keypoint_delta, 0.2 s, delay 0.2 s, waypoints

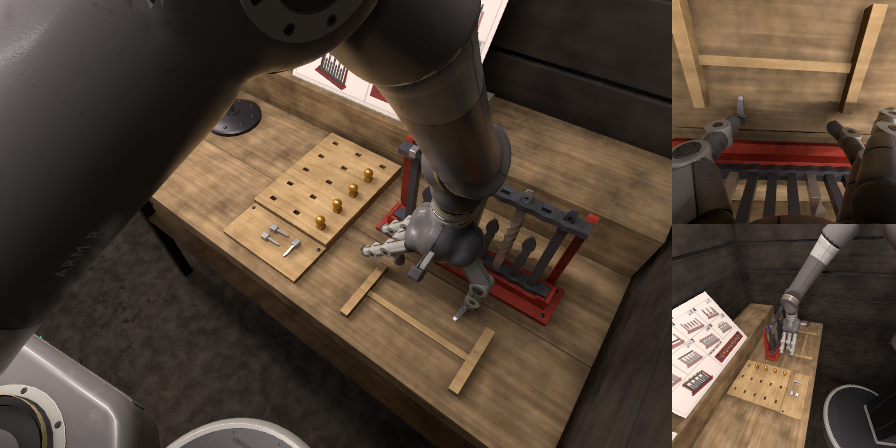R 131 632 370, -1 100 1, -78 -1 63, 120, tips 0 -72 176, 30 122 159, 0 71 178, -30 123 159. Base. Camera 668, -5 79 62, 100 6 0

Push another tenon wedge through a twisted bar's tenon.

R501505499504501498497501503t500500500i500504496m500499500r500502498 B500500500
